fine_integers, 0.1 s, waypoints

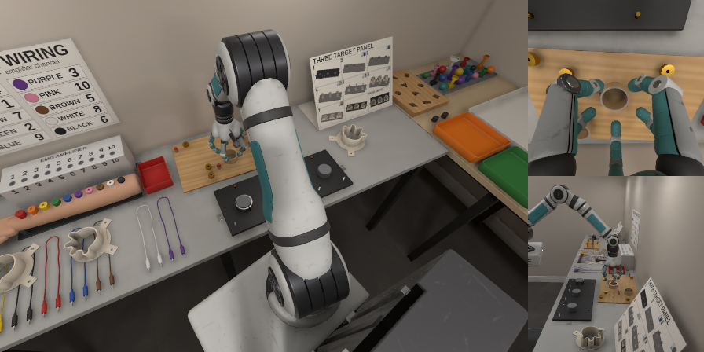R 613 -155 80, -1 0 -100, 91 41 -1, 68, tips 0 -42 146, 40 -13 146, 25 34 146, -25 34 147, -40 -13 147. Base. Head -37 54. Camera 2 142 816, 47 -36 -81, -60 -80 0
61347,-15502,8022,-16977,-26284,37,6803,0,-4174,14620,3977,-1287,14646,2463,3423,14635,-2470,3412,14658,-4014,-1291,14659,0,0,0,-6434,9348

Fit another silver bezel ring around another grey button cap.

62624,-15965,7366,-17043,-26331,6,6916,0,-4200,14615,4053,-1315,14640,2529,3477,14629,-2536,3447,14652,-4026,-1294,14653,3,-14,-4,-6405,9331
